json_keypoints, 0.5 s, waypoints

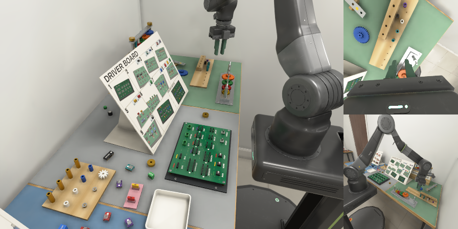R 348 -478 933, 0 1 -100, -84 -55 0, 22. Camera 305 602 1372, 20 -76 -62, -97 -26 1
{"arm": {"points": [348.1, -478.7, 1052.7, 365.5, -466.4, 932.7, 330.5, -489.2, 932.6]}}

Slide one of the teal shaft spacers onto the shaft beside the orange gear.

{"arm": {"points": [396.4, -543.3, 1010.1, 407.5, -524.9, 890.2, 386.6, -561.0, 890.0]}}
